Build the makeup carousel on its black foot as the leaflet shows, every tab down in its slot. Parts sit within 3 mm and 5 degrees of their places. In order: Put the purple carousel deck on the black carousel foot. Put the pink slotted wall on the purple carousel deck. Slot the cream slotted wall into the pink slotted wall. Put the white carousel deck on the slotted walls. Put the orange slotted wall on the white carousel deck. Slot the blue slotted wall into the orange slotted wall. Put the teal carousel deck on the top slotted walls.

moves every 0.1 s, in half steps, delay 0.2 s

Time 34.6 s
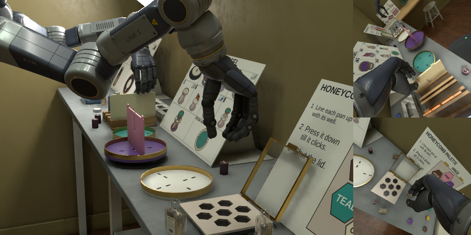C515 R519561441484599494591517537016t515532624i521562626m504562625r487563621l472565609e456541478 L467580626500600500476500597020t515471624i521436625m504436625r488435622l472433609e390542655

L498516500
hold
L498500500
hold
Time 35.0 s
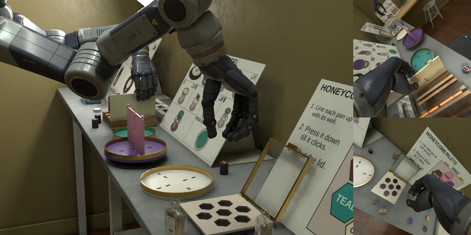C515 R519561441484599494591517537016t515532624i521562626m504562625r487563621l472565609e456541478 L468585626500600500476500597020t515471624i521436625m504436625r488435622l472433609e389545654

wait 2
Lt500495500i500504500m500505500r500505500l500505500
hold
Lt500495500i500504500m500505500r500505500l500505500
Lt500495500i500504500m500505500r500506500l500506500
Lt500495500i500504500m500505500r500505500l500506500
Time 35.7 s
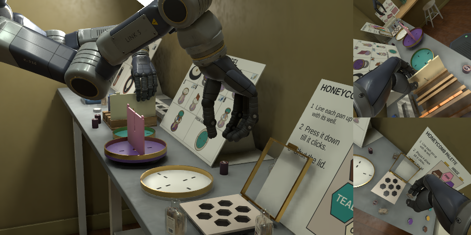C515 R519561441484599494591517537016t515532624i521562626m504562625r487563621l472565609e456541478 L468585626500600500476500597014t515468625i521439625m504439625r488438622l472436609e389545654

Lt500495500i500504500m500505500r500506500l500506500
Lt500495500i500504500m500505500r500506500l501506500
Lt500495500i500504500m500505500
L498494500t500498499i500502500m500501499r500504500
